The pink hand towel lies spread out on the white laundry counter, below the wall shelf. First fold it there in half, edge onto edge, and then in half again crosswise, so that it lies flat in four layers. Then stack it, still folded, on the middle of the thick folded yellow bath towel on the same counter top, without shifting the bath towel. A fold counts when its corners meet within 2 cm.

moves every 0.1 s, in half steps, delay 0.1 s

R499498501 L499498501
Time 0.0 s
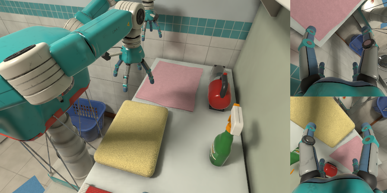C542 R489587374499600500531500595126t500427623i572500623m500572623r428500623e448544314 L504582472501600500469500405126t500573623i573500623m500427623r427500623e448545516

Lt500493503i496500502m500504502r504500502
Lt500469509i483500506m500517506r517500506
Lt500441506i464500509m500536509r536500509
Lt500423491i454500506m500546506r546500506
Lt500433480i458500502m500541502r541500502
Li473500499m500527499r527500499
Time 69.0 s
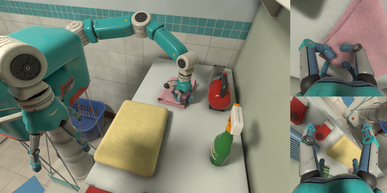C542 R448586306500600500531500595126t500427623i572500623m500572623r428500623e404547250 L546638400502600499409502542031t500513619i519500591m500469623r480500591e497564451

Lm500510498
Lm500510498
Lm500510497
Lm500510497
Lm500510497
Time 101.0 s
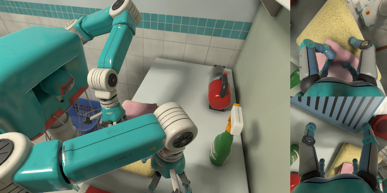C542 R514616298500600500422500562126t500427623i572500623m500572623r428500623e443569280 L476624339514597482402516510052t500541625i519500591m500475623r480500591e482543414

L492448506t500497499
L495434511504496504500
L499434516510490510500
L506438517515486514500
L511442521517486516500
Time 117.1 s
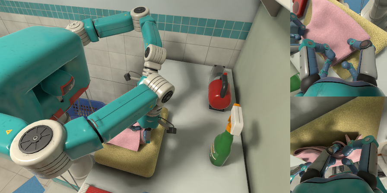C542 R498622339480598506403481488006t500500623i519500591m500519591r481500591e450576293 L497619367475584452412500547049t500537623i519500591m500474623r480500591e495560463

hold
hold
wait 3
L497496500
hold
hold
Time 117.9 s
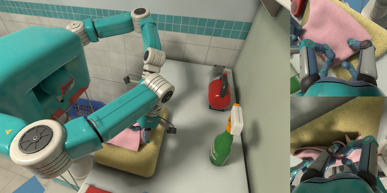C542 R498622339480598506403481488006t500500623i519500591m500519591r481500591e450576293 L496621366475584452412501547049t500537623i519500591m500474623r480500591e495562462

hold
L499502501
L500508500
L499512499
L497512500
L499508501
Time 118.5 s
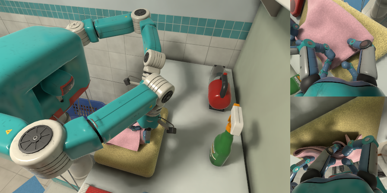C542 R498622339480598506403481488006t500500623i519500591m500519591r481500591e450576293 L496624366475584452412501547049t500537623i519500591m500474623r480500591e496563462

L499504501
hold
hold
L499502501
hold
hold
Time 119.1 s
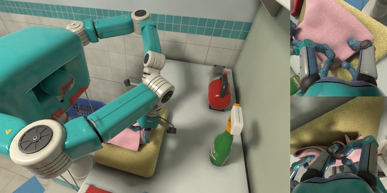C542 R498622339480598506403481488006t500500623i519500591m500519591r481500591e450576293 L496625366475584452412501547049t500536623i519500591m500474623r480500591e496564462

hold
hold
R493498496502500504500
R487500493503498506500
R483500489502500504500 L497502500
R481498488500500503500
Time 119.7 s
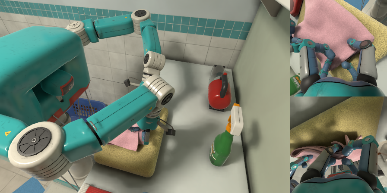C542 R496622338478597508403479487006t500500623i519500591m500519591r481500591e449576292 L496625366475584452412501547049t500536623i519500591m500474623r480500591e496564462

R484498485
R485498481
R484498479
R485496478e488498475
R488496481e489496479
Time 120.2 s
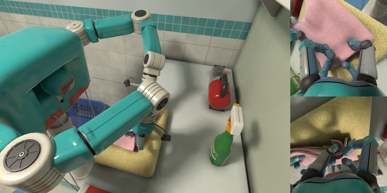C542 R492623333477597508403478487006t500500623i519500591m500519591r481500591e447577286 L496625366475584452412501547049t500536623i519500591m500474623r480500591e496564462

R491498483e491498483 L500502500
R494498489e494502489
Re498500496
L499500501
hold
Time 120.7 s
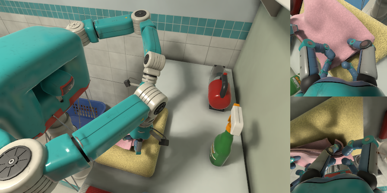C542 R491623330477597507403478487006t500500623i519500591m500519591r481500591e445577282 L496625366475584451412501547049t500537623i519500591m500474623r480500591e496564461

R499498499500500497500
R493498487497500486500
R487500476491500475500
R486500471491500469500
R488502469492500473500
